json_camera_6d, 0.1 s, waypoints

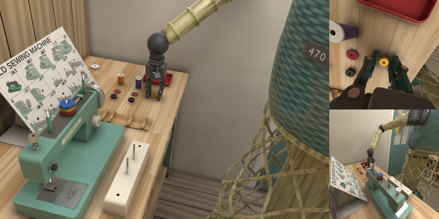R -45 -69 1256, -9 81 58, 97 20 -13, 38. Base. Camera 694, 9 -81 -58
{"arm": {"position": [-0.045, -0.069, 1.256], "rotation": [0.218, -0.551, 0.806, 0.972, 0.197, -0.128], "gripper": 0.038}, "base": [0.000, 0.000, 0.000]}

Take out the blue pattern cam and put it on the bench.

{"arm": {"position": [-0.042, -0.111, 1.226], "rotation": [0.219, -0.552, 0.805, 0.972, 0.194, -0.131], "gripper": 0.038}, "base": [0.000, 0.000, -0.001]}
